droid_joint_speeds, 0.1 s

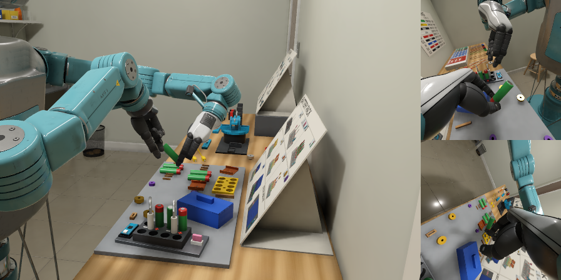R joints 82 32 -65 116 72 -69 -17, 465 -16 176, 38 2 -93, 0 100 2, 14, tips 16 26 124, 15 68 125, 6 43 74. L joints 88 17 -77 50 123 -92 -46, 506 70 122, -50 0 -87, 0 100 0, 6, tips 15 -32 124, 15 -60 126, 7 -45 63. Torso joints 282. Camera 611 -827 442, -3 96 -28, 100 4 2

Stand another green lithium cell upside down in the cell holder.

[0.17, -0.52, -0.29, 0.18, -0.90, -0.15, 0.57, 0.85, 0.000, 0.000, 0.000, 0.000, 0.000, 0.000, 0.000, 0.000, 0.000, 0.00, 0.01, 0.00, 0.01, 0.00, 0.00, 0.00, 1.00, 0.000, -0.009, 0.000, 0.000, 0.000, 0.000, 0.000, 0.010, 0.011, 0.000]
